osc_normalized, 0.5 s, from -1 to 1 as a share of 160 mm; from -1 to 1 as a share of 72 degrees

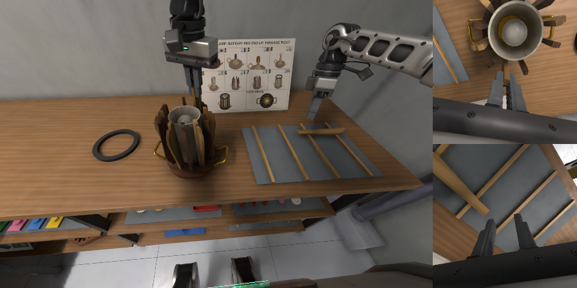R 496 -361 127, -24 4 -97, -83 51 23, 31. L 493 17 230, 0 0 -100, 46 89 1, 7. Base. Head -5 48. Camera 119 -7 427, 67 -6 -74, -9 -100 0

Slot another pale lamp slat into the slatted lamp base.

[0.080, -0.101, -0.059, 0.012, -0.116, 0.245, 0.44, 0.000, 0.000, 0.000, 0.000, 0.000, 0.000, 1.00, 0.000, 0.000, 0.000, 0.000, 0.000]
